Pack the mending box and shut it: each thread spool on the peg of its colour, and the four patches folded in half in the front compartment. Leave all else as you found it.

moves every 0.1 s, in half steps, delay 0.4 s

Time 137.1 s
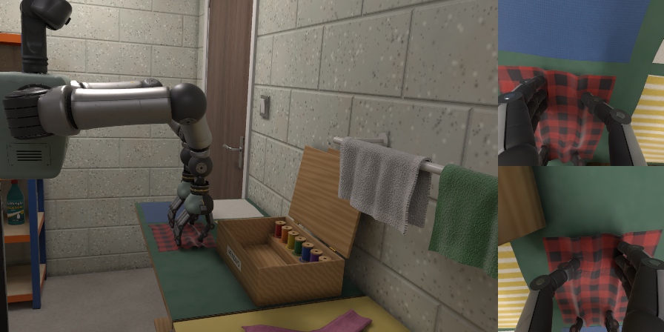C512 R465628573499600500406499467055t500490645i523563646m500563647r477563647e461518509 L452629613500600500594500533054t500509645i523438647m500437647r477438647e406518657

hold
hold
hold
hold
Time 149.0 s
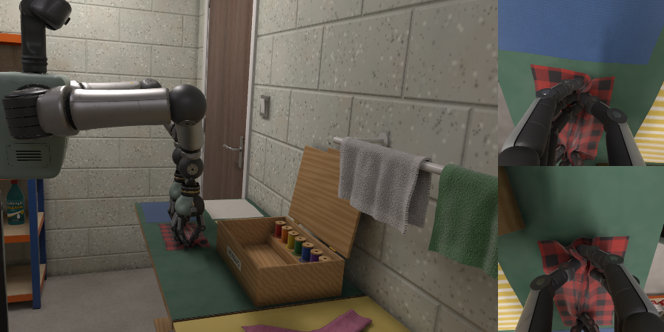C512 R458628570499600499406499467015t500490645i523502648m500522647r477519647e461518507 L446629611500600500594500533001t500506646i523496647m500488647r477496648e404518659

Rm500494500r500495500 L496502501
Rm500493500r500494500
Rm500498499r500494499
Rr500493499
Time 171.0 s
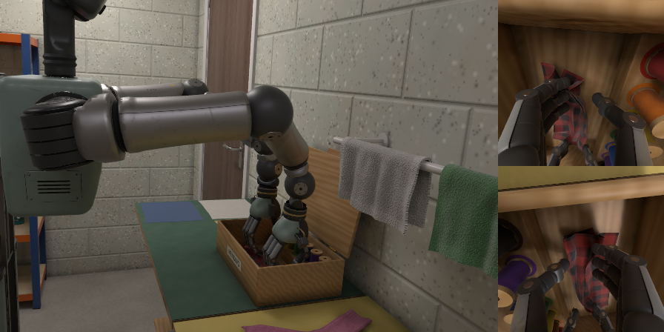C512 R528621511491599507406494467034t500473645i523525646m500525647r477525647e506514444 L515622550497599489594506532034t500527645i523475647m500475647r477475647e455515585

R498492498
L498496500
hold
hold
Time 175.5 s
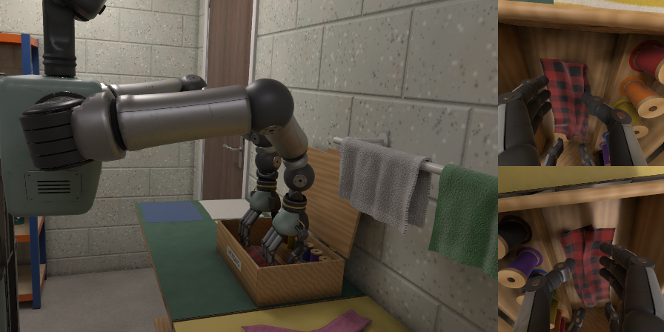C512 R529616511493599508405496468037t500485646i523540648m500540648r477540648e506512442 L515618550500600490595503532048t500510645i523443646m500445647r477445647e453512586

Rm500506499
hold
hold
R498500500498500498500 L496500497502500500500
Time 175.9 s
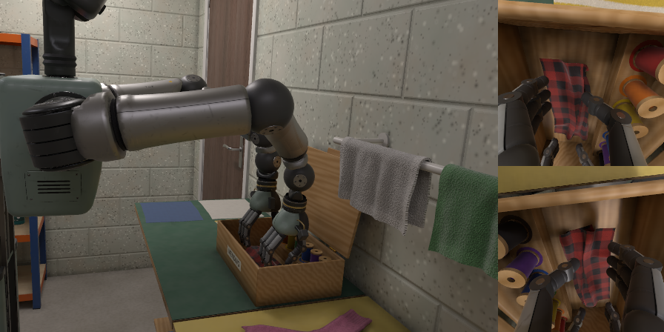C512 R529616511493599508405496468044t500489645i523552647m500551647r477552647e506512442 L515618550500600490595503532048t500510645i523443646m500445647r477445647e453512586

R496502499496500497500 L494502497504500499500
R494504497495498495500 L490506496508500499500
R494508497493498493500 L489510496510500500500
R494512499491500492500 L489512494510500500500
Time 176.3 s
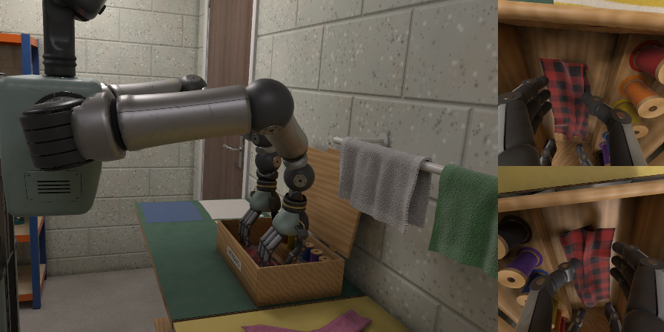C512 R529616511494599508405497468048t500490645i523555647m500556647r477555647e506512443 L515618550500600491595503532048t500510645i523443646m500445647r477445647e454512586

R494516499491500492500 L489516494510500500500
R496522499495500495500 L490522496508500501500
R496526499496500497500 L494526499
R496522497 L496520499
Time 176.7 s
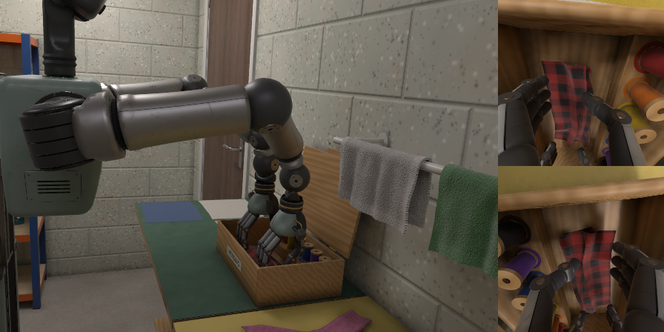C512 R528619511498600503405499468048t500490645i523555647m500556647r477555647e505512446 L514620550500600497595501532048t500510645i523443646m500445647r477445647e455512584

R498514498 L498512498
L498504498
hold
hold
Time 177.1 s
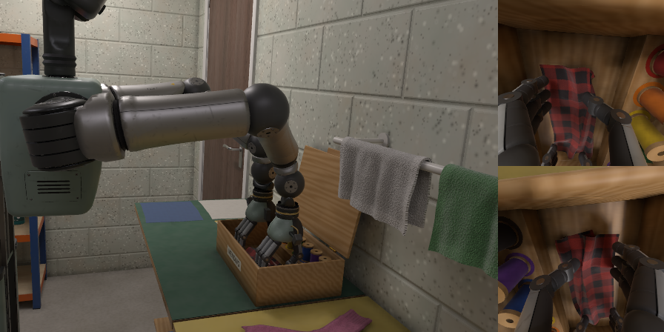C512 R528624511500600499405500467048t500490645i523555647m500556647r477555647e504515449 L512625549499600500595500532048t500510645i523443646m500445647r477445647e456515582

L498500500
R498500500
R498502500 L498502500
hold
R498502498 L498502498
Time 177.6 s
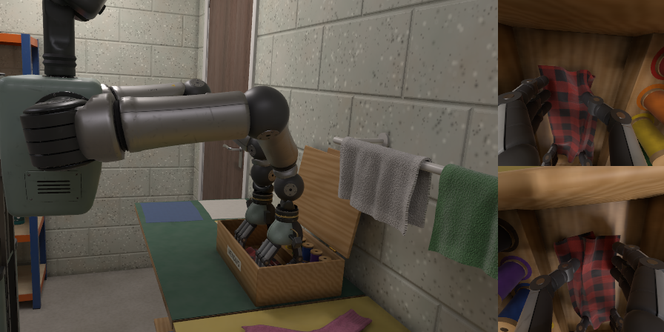C512 R528624511500600499405500467048t500490645i523555647m500556647r477555647e505516449 L512626549500600500595500532048t500510645i523443646m500445647r477445647e457515582

R498502498 L498502498
R498502498
R498502500 L498502500
hold
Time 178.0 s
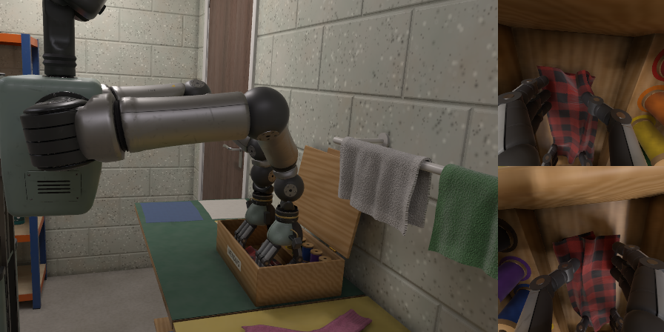C512 R528625511500600499405500468048t500490645i523555647m500556647r477555647e505516450 L512627549500600500595500532048t500510645i523443646m500445647r477445647e457516582

R498502500
R498502498
L498502500
R498500498
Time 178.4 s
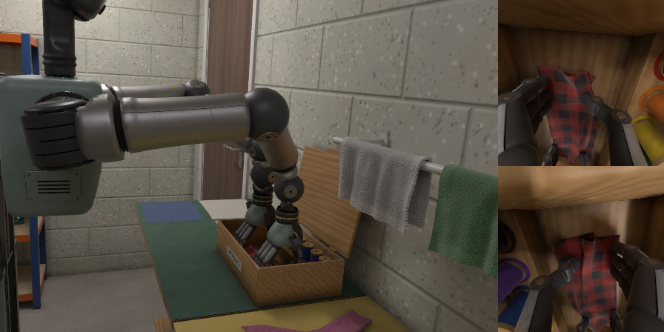C512 R528626511500600499405500468048t500490645i523555647m500556647r477555647e505517450 L513627549500600500595500532048t500509645i523443646m500445647r477445647e457516582

hold
R498500500
hold
hold
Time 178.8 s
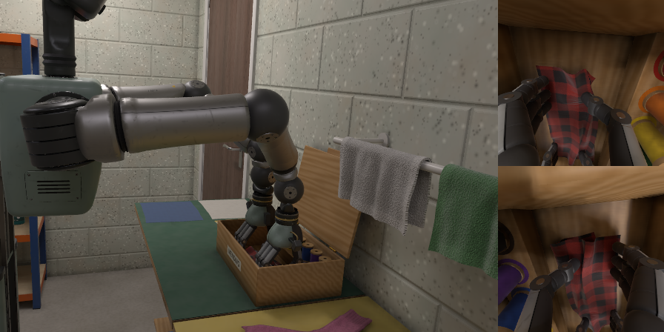C512 R528627511500600500405500468048t500490645i523555647m500556647r477555647e505517450 L513627549500600500595500532047t500509645i523443646m500445647r477445647e457516582

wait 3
R498502500
hold
hold
Li500506500m500505500r500505500
Li500510501m500510501r500510501
Li500510501m500510501r500510501
Li500510500m500510500r500510500
Li500510500m500510500r500510500
Li500510500r500508500
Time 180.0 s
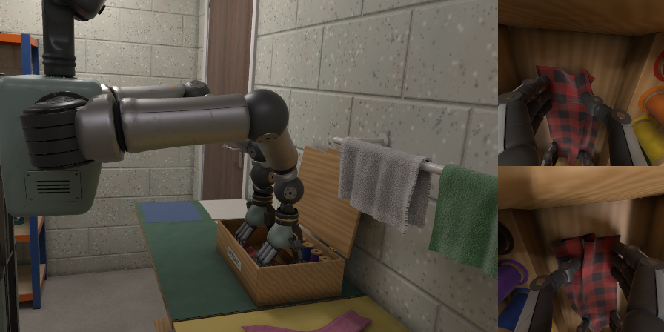C512 R528627511500600500405500468048t500490645i523555647m500556647r477556647e505517450 L513627549500600500595500532043t500509645i523448647m500449647r477449647e457516582

Li500507500m500506499r500506499
hold
hold
hold
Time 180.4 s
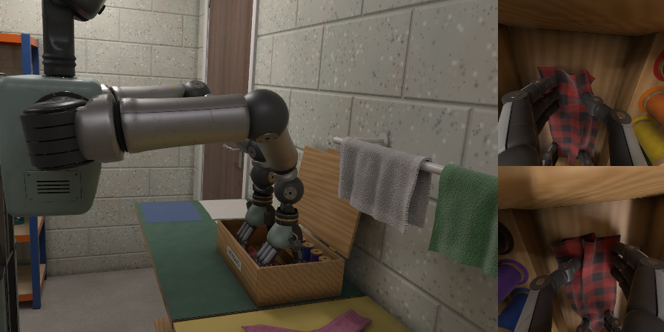C512 R528627511500600500405500468048t500490645i523555647m500556647r477556647e505517450 L513627549500600500595500532031t500509645i523460647m500460647r477460647e457516582

Ri500492500m500493500r500493500
Ri500490501m500490501r500490501
Ri500490501m500490501r500490501
Ri500490500m500490500r500490500
R498502498i500490500m500490500r500490500
Ri500492500m500491500r500490500
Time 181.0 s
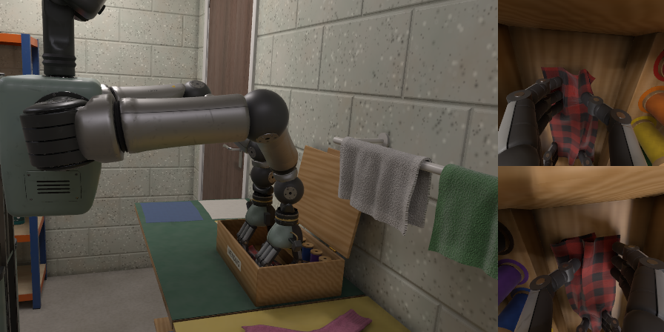C512 R528627511500600500405500468045t500490645i523552647m500553647r477553647e505517450 L513627549500600500595500532028t500509645i523464647m500464646r477464646e457516582

Ri500494499r500492499
Rm500496499
hold
Ri500499500
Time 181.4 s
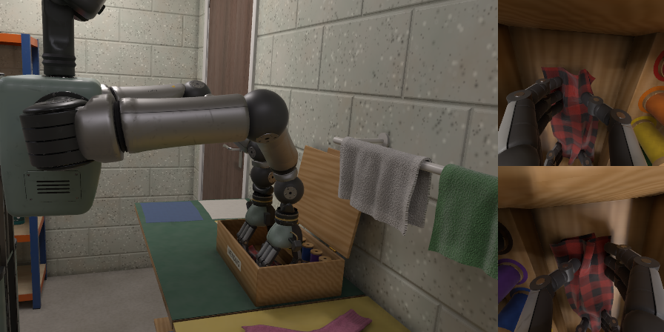C512 R527627511500600499405500467033t500490645i523541647m500541647r477543647e505517450 L513627549500600500595500532028t500509645i523464647m500464646r477464646e457516582

Rm500499500
hold
hold
R500498498 L496498497
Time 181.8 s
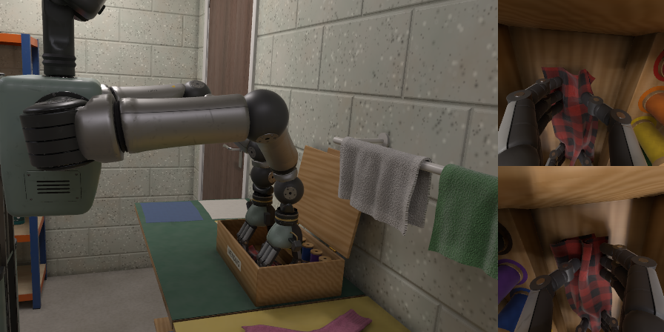C512 R528627511500600500405500467028t500491645i523536646m500536646r477537646e505517450 L513627549500600500595500532028t500509645i523464647m500464646r477464646e457516582

R498494498 L496496497
hold
L498496500
hold
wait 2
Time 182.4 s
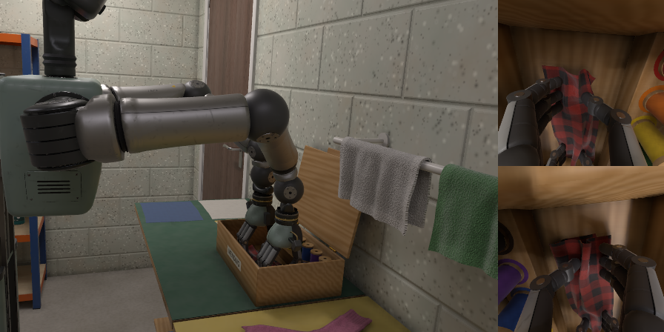C512 R528626511500600499405500467028t500490645i523536646m500536646r477537646e505517450 L513627549500600500595500532028t500509645i523464647m500464646r477464646e457516582

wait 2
Lt500497498i500507500m500506500r500506500
Li500506501m500506501r500505501
Li500506500m500506500r500505501
Li500506500m500506500r500505501
Li500507500m500507500r500506500
Li500506500m500506500r500507500
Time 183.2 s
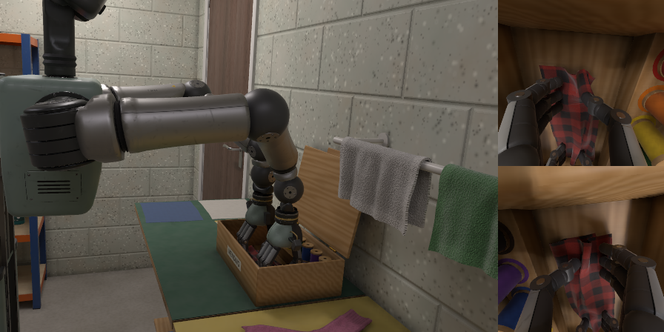C512 R528626511500600499405500468028t500490645i523536646m500536646r477537646e505517450 L513627549500600500595500532025t500508644i523467647m500466646r477466646e457516582

Li500507500m500506500r500507500
Li500507500m500507500r500507500
Lm500507499r500507499
Li500503499m500507499
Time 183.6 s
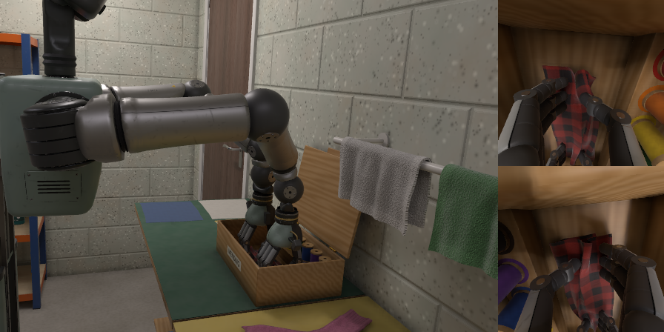C512 R528626511500600499405500468028t500490645i523536646m500536646r477537646e505517450 L512627549500600500595500532016t500507643i523474647m500473647r477472647e457516582

Lm500507499
Lm500507499
Rt500504498i500497500m500497500r500496500 Lm500507499
Ri500495501m500496501r500495501 Lm500507498
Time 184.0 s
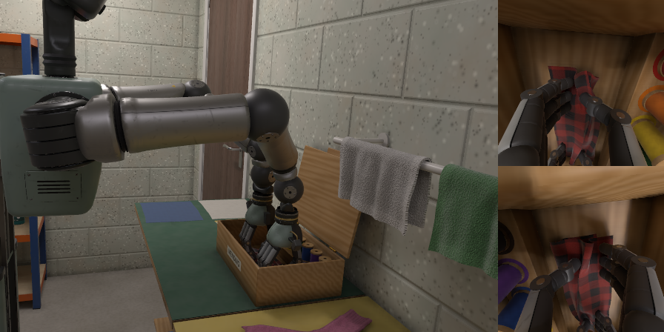C512 R528626511500600499405500468028t500490645i523536646m500536646r477537646e505517450 L512627549500600500595500532009t500507643i523481647m500481646r477480647e457516582

Ri500495501m500494501 Lm500507498
Ri500495501m500494501r500495501 Lm500507498
Ri500494500m500493500r500494500
Ri500493500m500493499r500494500 Lm500506498
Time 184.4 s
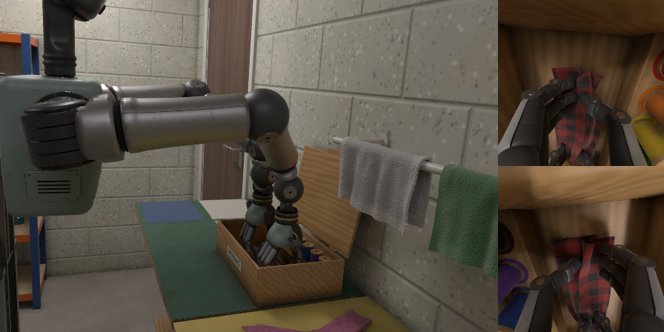C512 R528626511500600499405500468026t500492644i523535646m500535646r477535646e505517450 L513627549500600500595500532000t500507643i523482646m500489645r477482646e457516582

Ri500493500m500492499r500494500
Ri500493499m500493499r500494500
Ri500493499m500494499r500494499
Rm500494499r500493499
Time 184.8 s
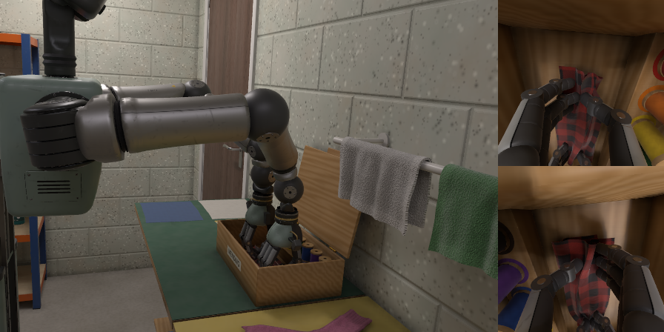C512 R528626511500600499405500468016t500494643i523528647m500528647r477529647e505517450 L512627549500600500595500532000t500508644i523482646m500492645r477482646e457516582

Rm500494500r500495500
Rm500494499
Rm500494499
Rm500493499
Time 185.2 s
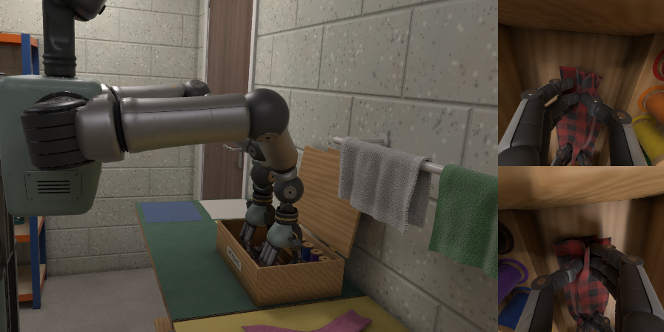C512 R528626511500600499405500468008t500494643i523520647m500520646r477522647e505517450 L512627549500600500595500532000t500508644i523482646m500493645r477482646e457516582

Rm500494499
Rm500493498
Rm500493498
Rm500493498 L498498500
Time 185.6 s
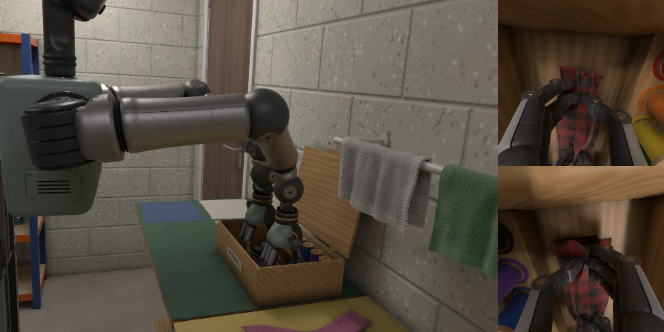C512 R528626511500600499405500468002t500494643i523518646m500513645r477518647e505517450 L512627549500600500595500532000t500508644i523482646m500493645r477482646e457516582

R498494498t500501500m500493498 L498494500
R496490497m500492497 L496490499
R496484499 L496486497
R496482499 L496484497
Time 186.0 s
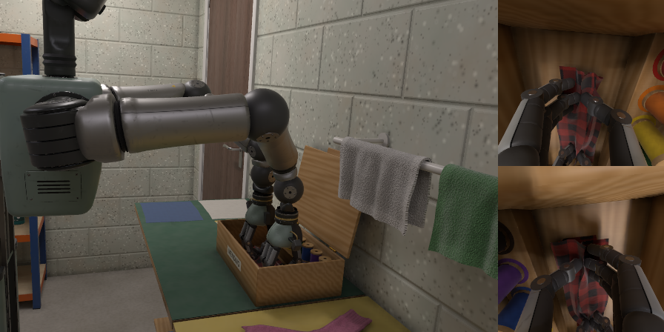C512 R528626511500600499405500468000t500493643i523518646m500511646r477518647e505517450 L512627549500600500595500532000t500508644i523482646m500493645r477482646e457516582

R494478497 L496480497
R494474497 L494476499
R494476497 L496476499
R496486497
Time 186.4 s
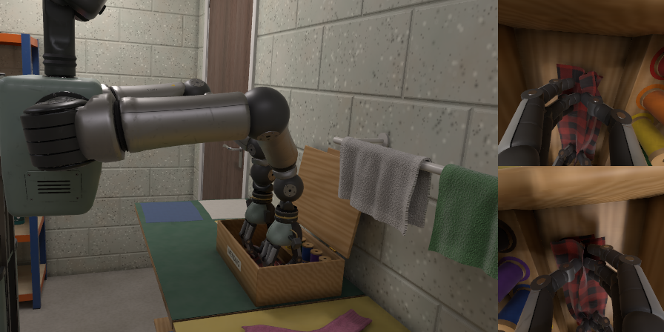C512 R527624511500600500405500467000t500492644i523518646m500510646r477518647e505515449 L512625549500600500595500532000t500508644i523482646m500494644r477482646e456514582

hold
hold
Rt500505497m500491496
hold
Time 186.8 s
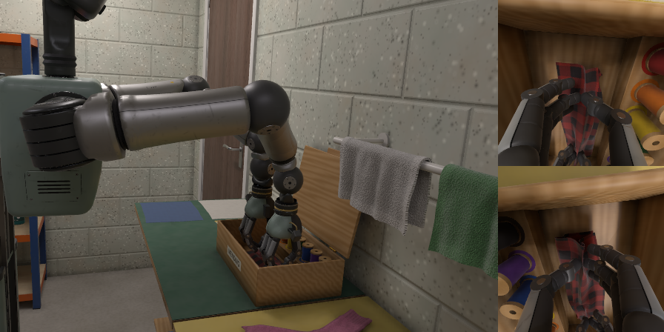C512 R527619511500600500405500468000t500492644i523518646m500510646r477518647e504512448 L512621549500600500595500532000t500508644i523482646m500494644r477482646e455512583

hold
hold
hold
hold
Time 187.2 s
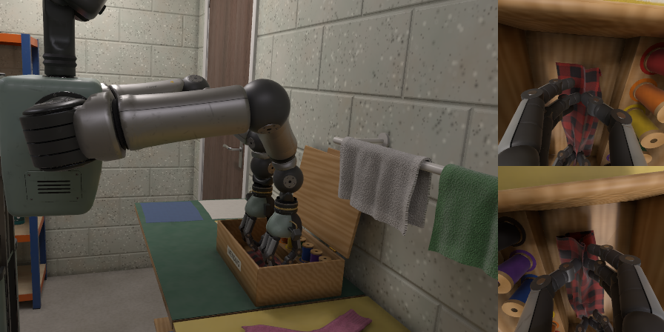C512 R527619511500600499405500468000t500492643i523518646m500509645r477518647e504512448 L512621549500600500595500532000t500508644i523482646m500494644r477482646e455512583

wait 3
Lt500501501i500493501m500494501r500493501
Li500490502m500492502r500490502
Lt500501501i500490502m500491503r500490502
Li500490502m500491503r500490502
Li500491501m500490503r500491501
Li500492500m500491502r500492500
Li500493500m500492501r500493500
Li500493500m500492501r500493500
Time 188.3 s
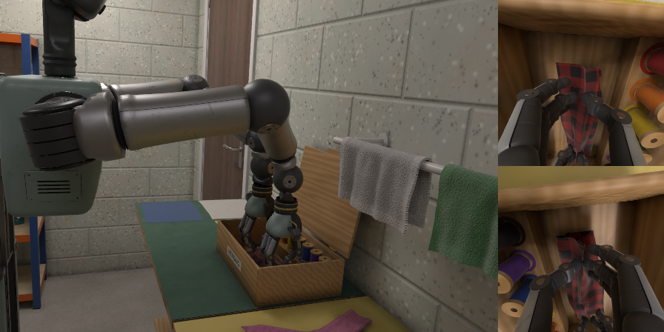C512 R527619511500600499405500468000t500492643i523518646m500509645r477518647e504512448 L512621549500600500595500532006t500509645i523472648m500486647r477472648e455512583

Li500493499m500493500r500493499
Li500493499m500493500r500493499
Li500493499m500493500r500493499
Li500493499m500493500r500493499
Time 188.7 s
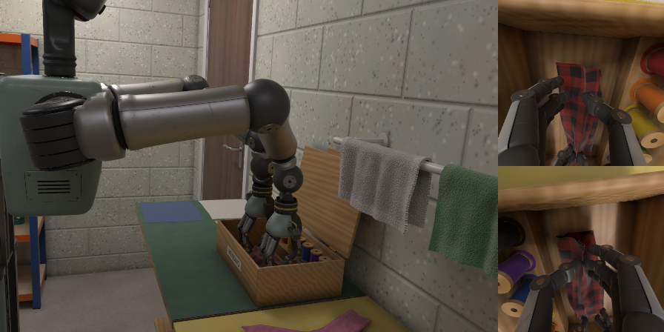C512 R527619511500600499405500468000t500492643i523518646m500509645r477518647e504512448 L512621549500600500595500532017t500510645i523463649m500476649r477463649e455512583

Li500493499m500493500r500493499
L500500500i500493499m500493500r500494499
L502502500m500493499
L504504501m500493499r500497499
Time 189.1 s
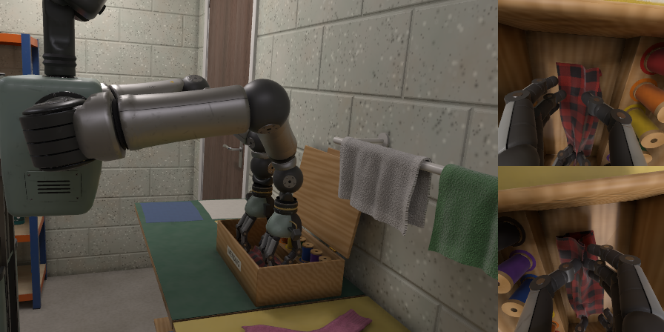C512 R527619511500600499405500468000t500492643i523518646m500509645r477518647e504512448 L512621549500600500595500532025t500510645i523455648m500467649r477455648e455512583

L508506503m500494499
L510512504m500493499
L510514502m500493499
L508514501m500493499
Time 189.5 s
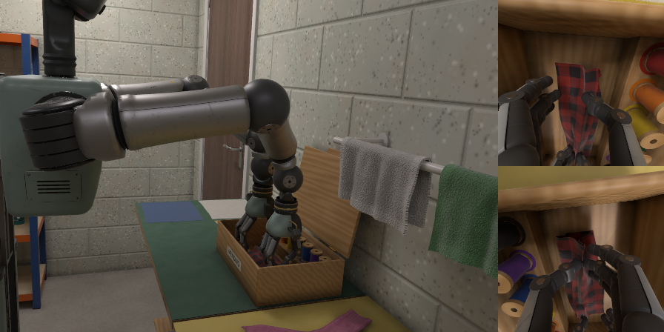C512 R527619511500600499405500468000t500492643i523518646m500509645r477518647e504512448 L513621549500600500595500532033t500510645i523448647m500459649r477449647e456513582

L504512501m500495499
L500508502
L498504500
hold
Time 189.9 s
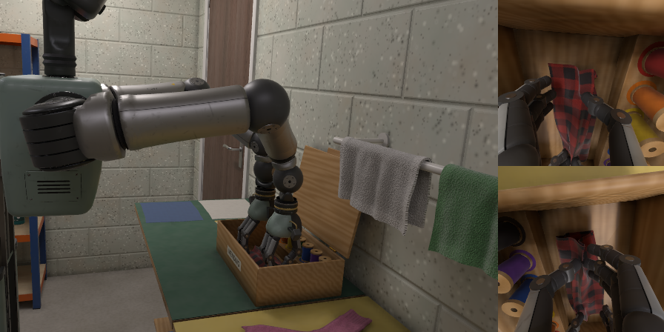C512 R527619511500600499405500468000t500492643i523518646m500509645r477518647e504512448 L515624550500600500595500532041t500510645i523447647m500451648r477447646e457515581

hold
hold
L496502499
L496506499
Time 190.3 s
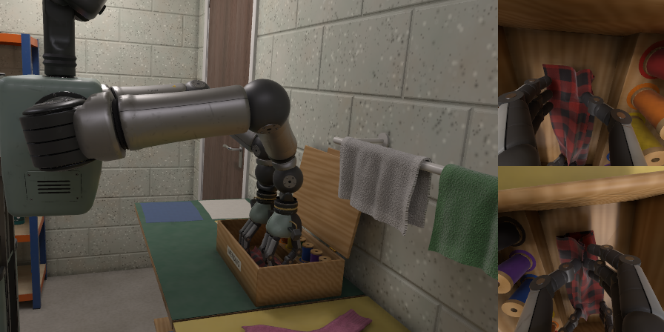C512 R527619511500600499405500468000t500492643i523518646m500509645r477518647e504512448 L515626550500600500595500532045t500510645i523447647m500448647r477447646e458516581

L496506499
L498504498
L498502498
L496502499
L496502499
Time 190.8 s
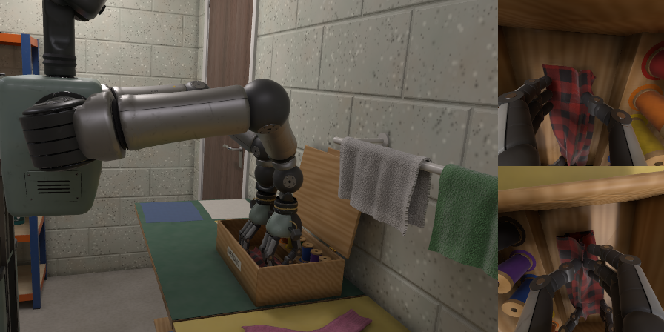C512 R527619511500600499405500468000t500492643i523518646m500509645r477518647e504512448 L515627550500600500595500532045t500510645i523447647m500448647r477447646e458517581

hold
hold
hold
Li500510500m500510500r500510500
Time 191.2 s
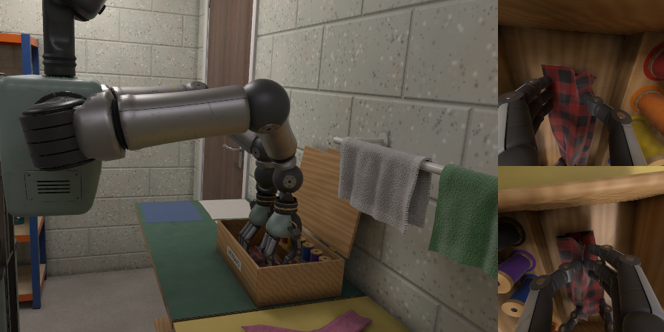C512 R527619511500600499405500468000t500492643i523518646m500509645r477518647e504512448 L515627550500600500595500532044t500509645i523447647m500448647r477447646e458517581

hold
Li500510500m500510500r500510500
Li500510500m500510500r500509500
Li500509500m500509500r500508500
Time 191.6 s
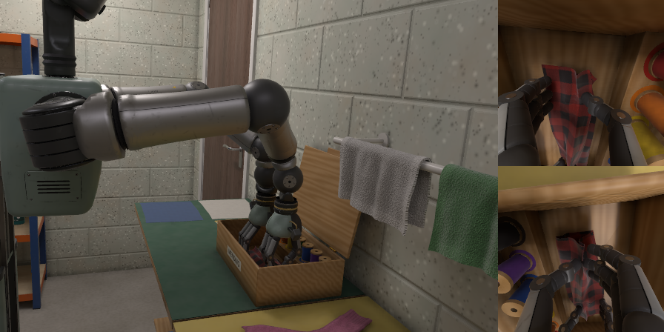C512 R527619511500600499405500468000t500492643i523518646m500509645r477518647e504513448 L515627550500600500595500532043t500509645i523449647m500449647r477449646e458517581

Li500509500m500508500r500508500
Li500507500m500507500r500507500
hold
hold
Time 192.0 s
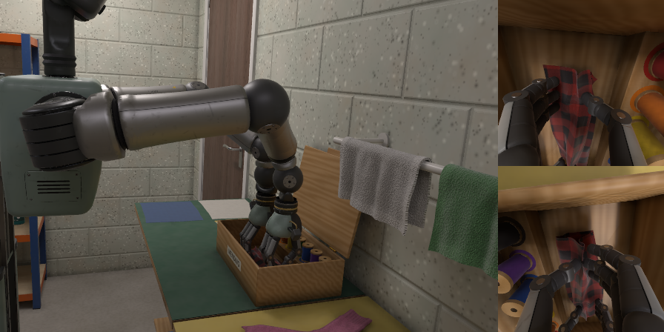C512 R527619511500600499405500468000t500492643i523518646m500509645r477518647e504513448 L515627550500600500595500532030t500509645i523462647m500462647r477461646e458517581

Lr500502500
hold
hold
L498498500
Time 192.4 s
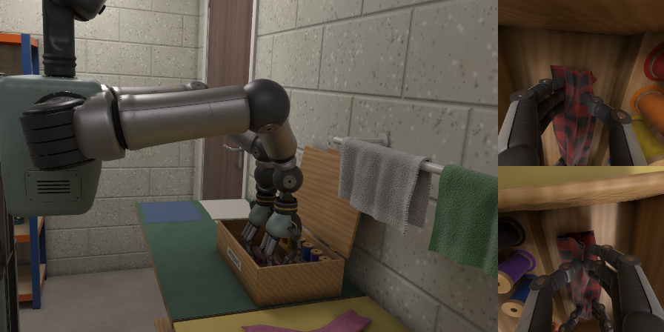C512 R527619511500600499405500468000t500492643i523518646m500509645r477518647e504513448 L515627550500600500595500532023t500509645i523469647m500469647r477468647e458517581

L498500500
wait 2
Lt500499499m500502500
Lt500495498i500505501m500504502r500504502
Lm500509498r500504501
Li500505501m500510498r500505501
Lt500498499i500507500m500510498r500507500
Li500507499m500509497
Li500507499m500509497r500507500
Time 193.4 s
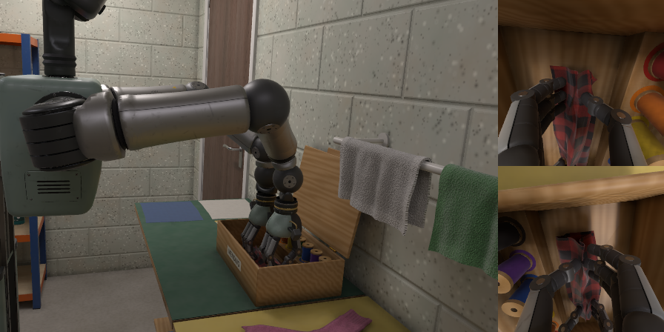C512 R527619511500600499405500468000t500492643i523518646m500509645r477518647e504512448 L515627550500600500595500532019t500507644i523471647m500471648r477469647e458517581

L498500498i500507499m500509497r500507500
Li500506499m500509496r500507499
Lm500509496r500507499
Lm500509496
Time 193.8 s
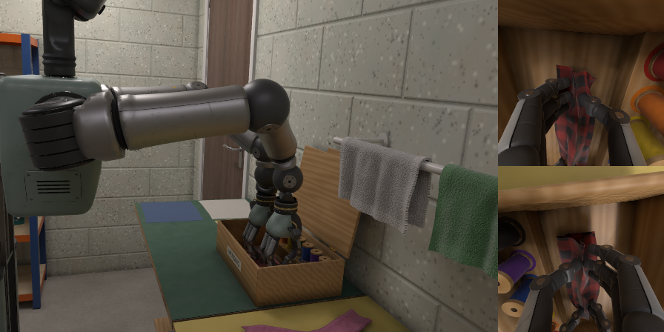C512 R527619511500600499405500468000t500492643i523518646m500509645r477518647e504513448 L515627550499600500595500532004t500505643i523478647m500483644r477475648e458517581

Li500502500m500509496
hold
Lm500508496
Lm500508496
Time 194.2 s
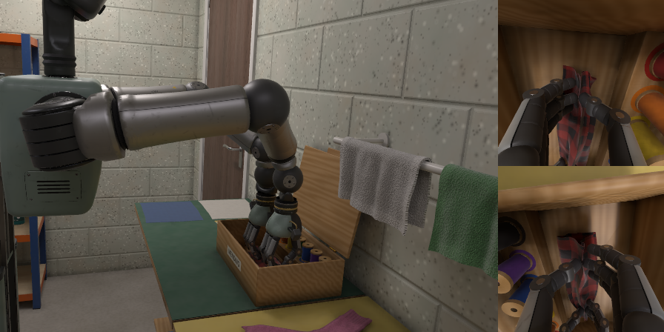C512 R527619511500600499405500468000t500492643i523518646m500509645r477518647e504513448 L515627550500600500595500532000t500506643i523484647m500489642r477483647e458517581

L498498500m500508496
L498496500m500508496
L496492499m500508496
L494488499m500508496
L494484497m500508496
L492482497
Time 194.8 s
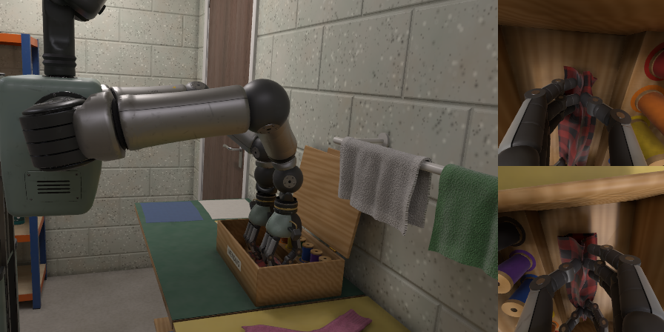C512 R527619511500600499405500468000t500492643i523518646m500509645r477518647e504513448 L515627550500600500595500532000t500507644i523485647m500492640r477485647e458517581

L492480497
L492480497m500508495
L492482497498500498500
L494484497
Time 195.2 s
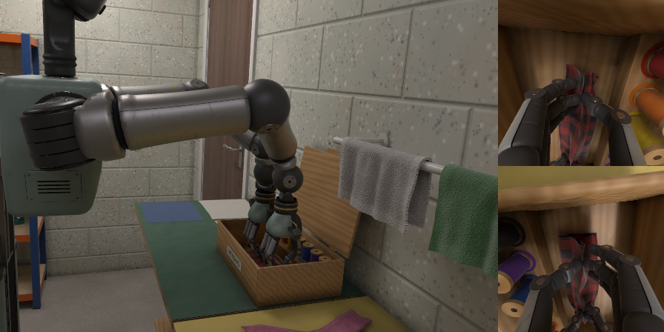C512 R527619511500600499405500468000t500492643i523518646m500509645r477518647e504512448 L514624550500600500595500532000t500508644i523485647m500494640r477485647e457515582

L494488499500500500500
L496492499
R498498498 L496494497
hold
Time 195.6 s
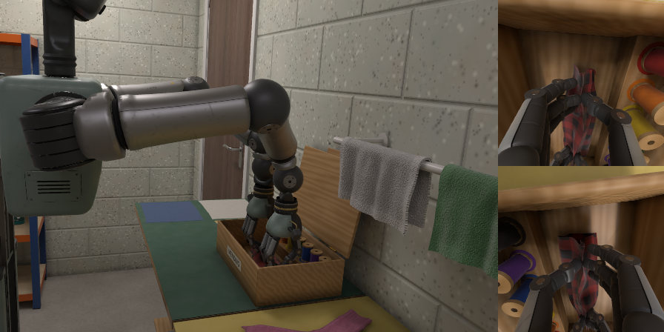C512 R527619511500600499405500468000t500492643i523518646m500509645r477518647e504512448 L513621549501600500595499532000t500508644i523485647m500494639r477485647e455513583

L498498500
hold
hold
hold
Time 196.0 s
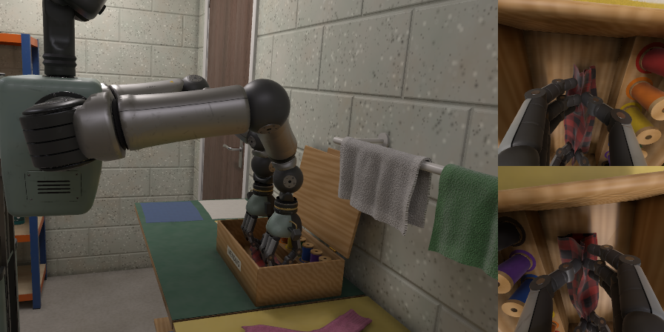C512 R527619510500600499405500468000t500492643i523518646m500509645r477518647e504512448 L513620549500600500595500532000t500508644i523485647m500494639r477485647e455512583

R498496498 L498496498
R496492497 L496492497
R496488499 L496488499
R496484499 L496484499
R496478497 L496480499
R494476497 L496478497
R494476497 L494478497
